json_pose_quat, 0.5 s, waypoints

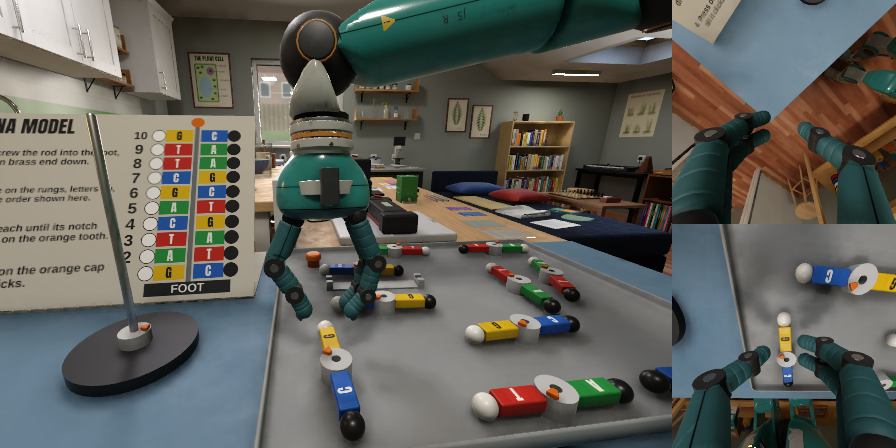R 443 -139 63, -13 3 -99, -22 -97 0, 30, tips 0 -24 146, 12 23 147, -12 23 147. L 464 333 292, 0 1 -100, -91 -42 0, 30, tips 0 24 145, 12 -23 147, -12 -23 147. Base. Head -24 15. Camera 191 -38 218, 88 -39 -26, -40 -91 0
{"right": {"position": [0.443, -0.139, 0.063], "rotation": [0.008, -0.991, 0.112, 0.067], "gripper": 0.030, "thumb": [0.000, -0.024, 0.146], "index": [0.012, 0.023, 0.147], "middle": [-0.012, 0.023, 0.147]}, "left": {"position": [0.464, 0.333, 0.292], "rotation": [0.001, -0.842, 0.539, 0.003], "gripper": 0.030, "thumb": [0.000, 0.024, 0.145], "index": [0.012, -0.023, 0.147], "middle": [-0.012, -0.023, 0.147]}, "base": [0.000, 0.000, 0.000], "head": [-0.416, 0.262]}

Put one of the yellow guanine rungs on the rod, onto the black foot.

{"right": {"position": [0.442, -0.140, 0.053], "rotation": [0.009, -0.991, 0.114, 0.066], "gripper": 0.022, "thumb": [0.000, -0.018, 0.144], "index": [0.012, 0.018, 0.146], "middle": [-0.012, 0.019, 0.146]}, "left": {"position": [0.464, 0.333, 0.291], "rotation": [0.001, -0.844, 0.536, 0.005], "gripper": 0.029}}
